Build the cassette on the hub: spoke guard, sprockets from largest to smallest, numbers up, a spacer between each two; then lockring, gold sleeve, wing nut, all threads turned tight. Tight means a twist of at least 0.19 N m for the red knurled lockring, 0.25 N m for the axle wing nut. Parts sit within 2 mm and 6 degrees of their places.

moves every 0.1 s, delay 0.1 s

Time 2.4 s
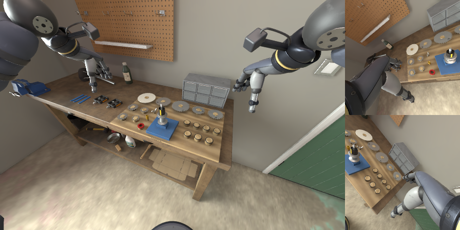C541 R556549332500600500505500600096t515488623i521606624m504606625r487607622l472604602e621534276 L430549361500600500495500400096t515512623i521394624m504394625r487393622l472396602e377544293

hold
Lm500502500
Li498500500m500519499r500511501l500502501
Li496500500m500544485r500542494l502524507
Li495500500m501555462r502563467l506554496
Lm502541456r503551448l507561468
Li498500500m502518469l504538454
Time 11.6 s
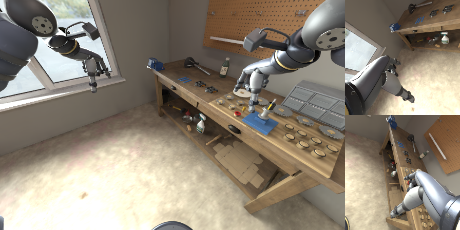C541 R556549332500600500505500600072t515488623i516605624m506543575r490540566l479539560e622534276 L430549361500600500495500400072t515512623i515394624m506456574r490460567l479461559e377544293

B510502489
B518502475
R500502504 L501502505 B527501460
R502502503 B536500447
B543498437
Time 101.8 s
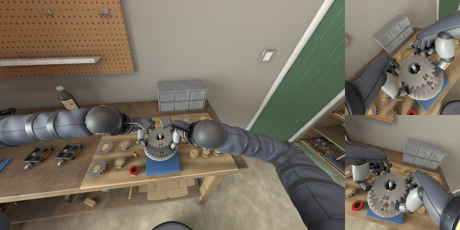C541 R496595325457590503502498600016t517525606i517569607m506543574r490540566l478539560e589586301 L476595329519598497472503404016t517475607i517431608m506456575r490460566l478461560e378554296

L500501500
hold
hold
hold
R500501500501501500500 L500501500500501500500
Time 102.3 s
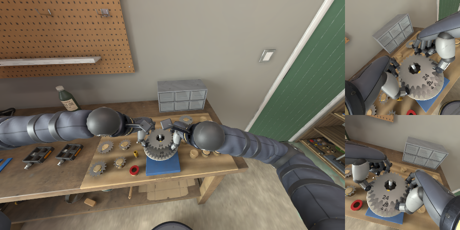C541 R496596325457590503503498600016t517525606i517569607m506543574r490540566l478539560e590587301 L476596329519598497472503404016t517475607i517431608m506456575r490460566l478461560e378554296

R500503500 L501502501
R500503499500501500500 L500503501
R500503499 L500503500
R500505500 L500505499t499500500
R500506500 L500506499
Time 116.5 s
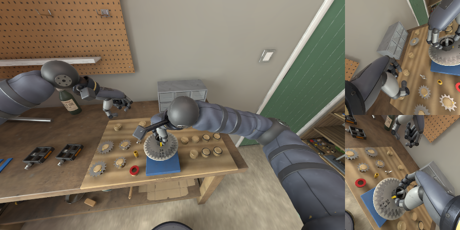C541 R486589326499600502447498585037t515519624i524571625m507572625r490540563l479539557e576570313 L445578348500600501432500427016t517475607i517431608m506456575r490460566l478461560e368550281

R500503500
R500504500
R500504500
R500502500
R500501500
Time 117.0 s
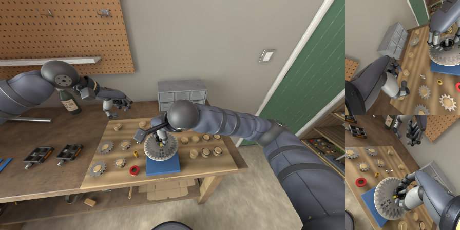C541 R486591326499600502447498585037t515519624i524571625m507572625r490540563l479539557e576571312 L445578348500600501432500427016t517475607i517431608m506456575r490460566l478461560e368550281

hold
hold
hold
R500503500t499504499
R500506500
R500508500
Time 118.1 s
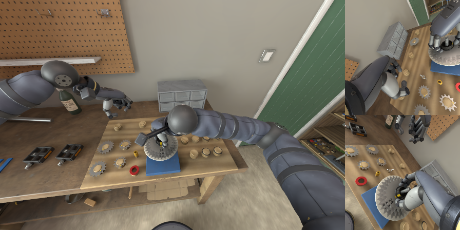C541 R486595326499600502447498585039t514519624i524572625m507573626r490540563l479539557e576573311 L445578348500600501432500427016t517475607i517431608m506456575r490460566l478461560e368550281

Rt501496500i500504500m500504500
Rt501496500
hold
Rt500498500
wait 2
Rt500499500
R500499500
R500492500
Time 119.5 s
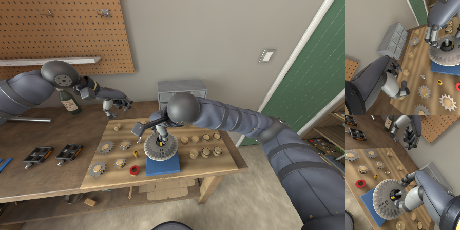C541 R486585326499600502447498585048t515514624i524577625m507578626r490540564l478539558e574567313 L445578348500600501432500427016t517475607i517431608m506456575r490460566l478461560e368550281

R501489500
hold
hold
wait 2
Ri500502501m500499499
Rt500494501i498509501m499490495
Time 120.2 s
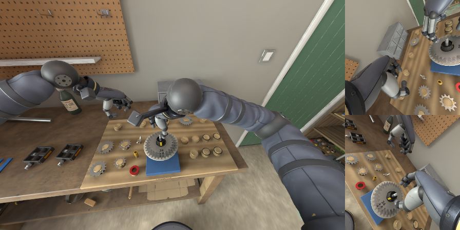C541 R486579326499600502447498585048t515515624i524578625m507578626r490540566l478539559e573564314 L445578348500600501432500427016t517475607i517431608m506456575r490460566l478461560e368550281

Rt500484501i495518501m498474480
Rt500477500i493522499m499468461
Rt500479498i494518497m501479461
Ri496510497m501491474
Rm501499488
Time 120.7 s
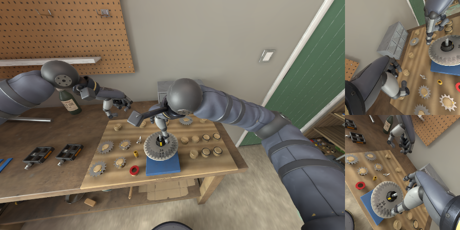C541 R486579326499600502447498585068t515491624i516603625m506545584r490540566l478539559e573564314 L445578348500600501432500427016t517475607i517431608m506456575r490460566l478461560e368550281

Rm500499494
Rm500500496
B499500501
B495500510
B489500522
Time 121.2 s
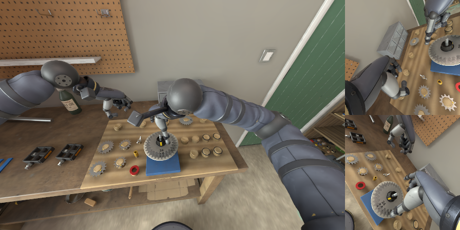C541 R486579325499600502447498585072t515488623i515606624m506544575r490540566l478539559e573564314 L445578348500600500432500427016t517475607i517431608m506456575r490460566l478461560e368550281

R498499498 L498499497 B486500529
B489500524
hold
R503501503 L503501504
R504502505
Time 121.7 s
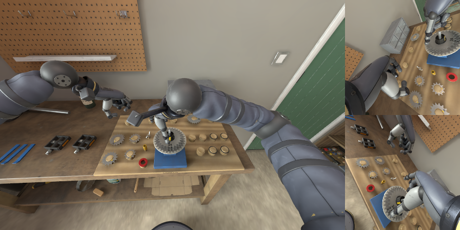C541 R486578326499600502447498585072t515488623i515606624m506544575r490540566l478539559e574564316 L445578348500600501432501427016t517475607i517431608m506456575r490460566l478461560e369550282

L502501502
hold
hold
hold
hold
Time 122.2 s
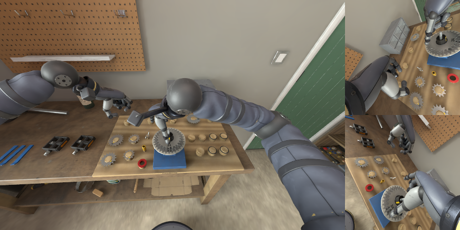C541 R486579326499600502447498585072t515488623i515606624m506544575r490540566l478539559e574564315 L445578348500600501432501427016t517475607i517431608m506456575r490460566l478461560e369550281

hold
hold
hold
hold
R504502506t500506502i500489502 L506502503500497499500t500499499i500501499
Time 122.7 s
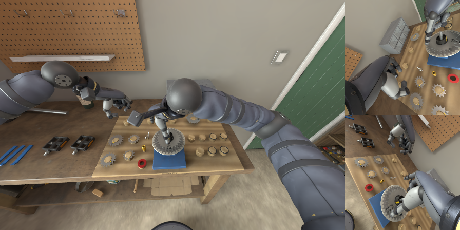C541 R486579326499600502447498585072t515488623i515606624m506544575r490540566l478539559e573564314 L445578348500600501432500427016t517475607i517431608m506456575r490460566l478461560e368550281

R510505513500499501500t500512502i500482499 L513505507499494498500t500496498i500504498m500500499r500500499l501500499
R517508522499499502500t500511501i500484497 L523508512498489497500t500497500i500503500m500501500r501500500
R524511531499498502500t500511499i500488488 L532511516497484496500t500496499i500504499m500500499r500500499
R530515539499497502500t500508495i501488484 L541515520497480495500t501492498i501507497m500500497r500500497l500500497
R534517545498497503500t500510490i501489488 L546517523498477493500t500501500i500502500m500499500r500500501l500500501
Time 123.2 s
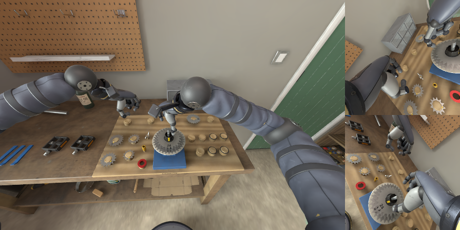C541 R494583337497600500445498583046t515502624i515583617m506544575r490540566l478539559e582568311 L456582353506600497448501415010t517471606i518435607m506456574r490460565l479461559e373550289

R536517547498498503500t501512484i501490494 L548518524498476493500t500502501i499498501m500500501l500500501
R535517547499498503500t501511486i501491499 L547518523498476493500i499496502r500500502e538504537
R534517546499497503500t501511491i501494499 L547517523500476492500e540506534
R535517546499497503500t501510497i501495500 L547517523501475492500e544508532
R535517546499497503500i500499500e505505496 L547519522501475492500e549511530
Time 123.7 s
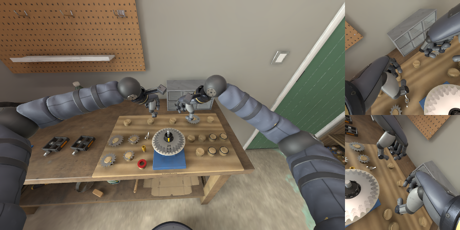C541 R514593361491600496440498580022t517520607i517569608m506544575r490540566l478539559e594574303 L483592366520598500490502401011t517472606i517434607m506456574r490460566l479461559e393553308

R535517547499498503500t500499500i500499500m500500498r500500499l501500499e500502499 L548518523502476492500e553512526
R534517547499498502500t500498500i500499500m500500499r500500501l501500500 L548518522502476493500e558514523
R533518545499497502500t500502500 L547518521503476493500e559514518
R532518543499497502500m500500501r500500501 L545519520504477493500e560514513
R530519540499498502500t500505500i500499500 L541520519504479494500
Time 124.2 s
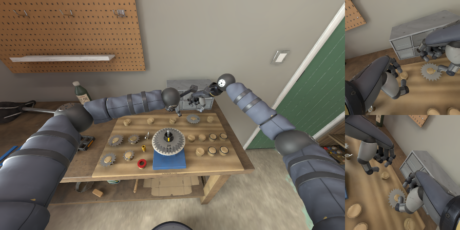C541 R533602386486599492436497577016t517524607i517567608m506544574r490540566l479539559e592575304 L509602378531594514535503406011t517472606i517434608m506456574r490460566l479461559e422559321

R523518532500498502500t500501499i500498499m500500499r500500499 L532520515503483496500
R516517523m500500498r500500498l500500499 L522517511502488497500
R508513512m500500501r499500500l500499500 L511513505502493498500
R503508505500500500500t500501500i500499500m500500499r500500499l500500499 L504509501501497499500
R501504501t500501500r500501498l500500499 L501505500
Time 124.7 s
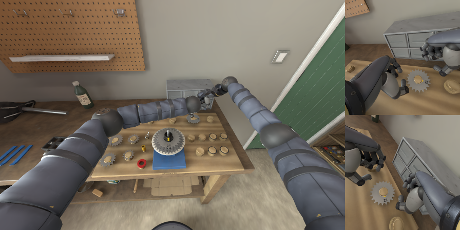C541 R543611399484598491435496576013t517526606i518565607m506543573r490540565l479539559e582573309 L522610384532591525556503417011t517472606i517434608m506456574r490460566l479461559e445566322

R500501500m500500497l500501498
Rt500501500i500501500m500500502r500500502l500500501
Rr500500502
hold
Rr500500501
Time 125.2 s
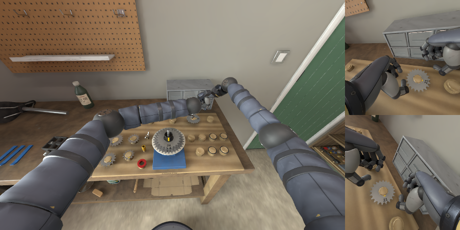C541 R543611399484598491435496576012t517528606i518566607m506543574r490541566l479539559e581573310 L523611384532591525556503417011t517472606i517434608m506456574r490460566l479461559e446567322

hold
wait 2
Le499490501
Le502479503
Le503470503
Le504468502
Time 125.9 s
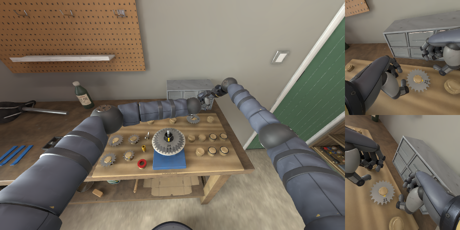C541 R543612399484598491435496576012t517528606i518566607m506543574r490540566l479539559e581573310 L523612384532591525556503417011t517472606i517434608m506456574r490460566l479461559e446563323

Re500501499 Le507468500
Le510468499
Le510468497
Le514470496
Le515471494
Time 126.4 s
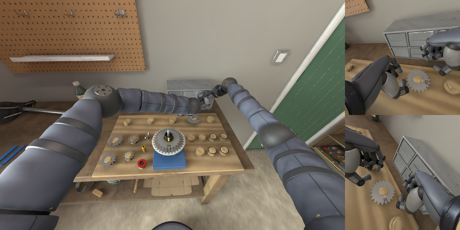C541 R543612399484598491435496576012t517528606i518566607m506543574r490540566l479539559e581573310 L523612384533591525556503417011t517472606i517434608m506456574r490460566l479461559e449545323

Le512479495
hold
hold
hold
hold
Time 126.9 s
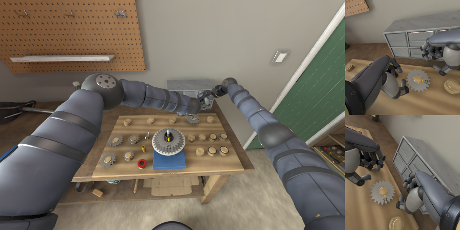C541 R543612399484598491435496576012t517528606i518566607m506543574r490540566l479539559e581573310 L523612384532591525556503417011t517472606i517434608m506456574r490460566l479461559e454537321

R500504500 L500504500
R500508500500500499500 L499508499501500500500e500508502
R499512500 L499512499e495515503
R499515500 L499515500e494521504
R500520500 L500519501e497526504
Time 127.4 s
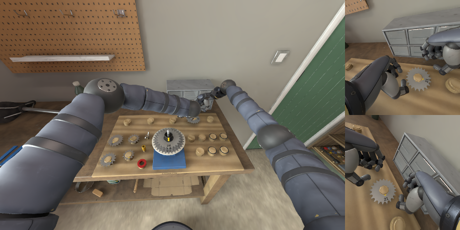C541 R543615399485598491435497576012t517528606i518566607m506543574r490540566l479539559e580574310 L523616384532591526556504417011t517472606i517434608m506456574r490460566l479461559e453540321

R501524500 L500523500e498527503
R501523500 L500523500e496528502
R500520500e497504499 L500520500e497526501
R499516500501500500500e497505499 L499517500e499521500
R499513500 L499513499e499516500
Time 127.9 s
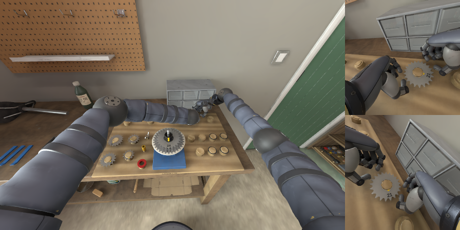C541 R543627399485598491435497576012t517528606i518566607m506543574r490540566l479539559e578578309 L522627384532591526556504417011t517472606i517434608m506456574r490460566l479461559e451554323

R500510499 L500510499
R500508499 L500508500
R501504500 L500505500
R500501500 L500502500
R498499499499500501500 L502500501501500499500
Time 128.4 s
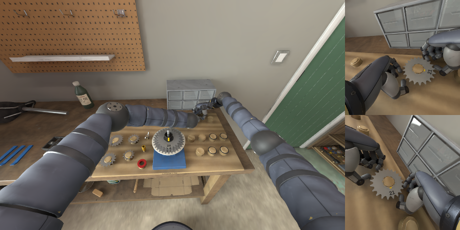C541 R543632399485598491435496576012t517528606i518566607m506543574r490540566l479539559e577581309 L522632384532591526556504417011t517472606i517434608m506456574r490460566l479461559e451560322

R497500497498500502500 L504499502502500498500
R496500497498500503500 L504500502502500497500
R496500496497500503500 L504500502502500497500e500507500
R496500496497500502500 L504500503502500497500e497509499
R496500497498500502500 L504500503502500497500e498510499
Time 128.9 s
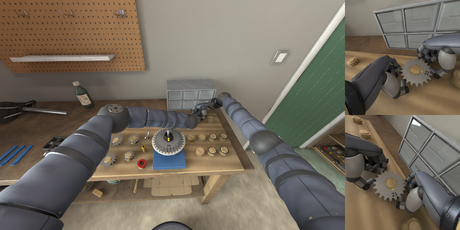C541 R541632398480597487435497576012t517528606i518566607m506543574r490540566l479539559e576581309 L525631385536589529556504417011t517472606i517434608m506456574r490460566l479461559e451561322

R497500498499500502500
R499499498499500501500 L501499501501500499500
R500496499 L501496501
R500493500 L500493500
R499492500 L500492500
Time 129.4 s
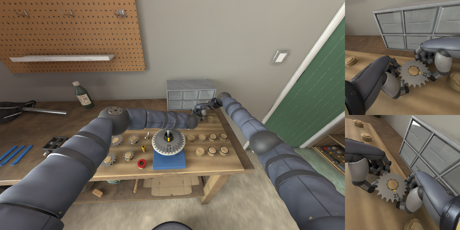C541 R540631397478597486435497576012t517528606i518566607m506543574r490540566l479539559e576581309 L526631386539587530556504417011t517472606i517434608m506456574r490460566l479461559e451564322

R499493499 L500494500
L500496499
R501499500
L500500500
hold
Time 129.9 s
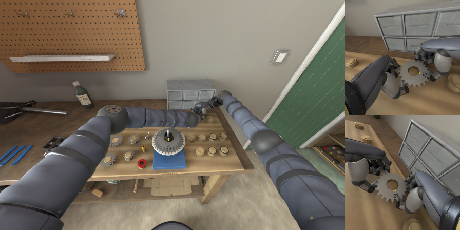C541 R540629397479597486435497576012t517528606i518566607m506543574r490540566l479539559e577580309 L526628386538587530556504417011t517472606i517434608m506456574r490460566l479461559e450562322

hold
hold
R498496496500502500500 L497496497500502500500
R496491491500505500500 L494491493500505500500
R493484483500510500500 L489483488500509500500
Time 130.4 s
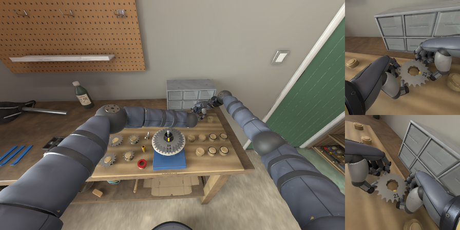C541 R539627396478597486437497577012t517528606i518566607m506543574r490540566l479539559e578581308 L525627385539587529554504416011t517472606i517434608m506456574r490460566l479461559e449562322

R490478475500513500500 L485478484500513500500
R487472468500516501500 L481472480500517500500
R484468464500519501500 L479468476499520500500
R482467461500521501500 L478466475499521500500e452469491
R481465461500521501500 L479466475500521500500e454468487
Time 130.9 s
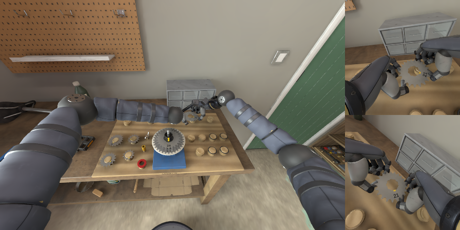C541 R533614381475597494462496592012t517528606i518566607m506543574r490540566l479539559e596585297 L516614375546587517528504404011t517472606i517434608m506456574r490460566l479461559e428552323

R481465461499520501500 L479466475500521500500e457473484
R481466462499520500500 L480466476499521500500e459474481
R480466462499521500500 L480466477499521500500e463474479
R479466461499521500500 L481466476499521500500e466475477
R479468461499520500500e481486519 L481469476499521500500e470478477
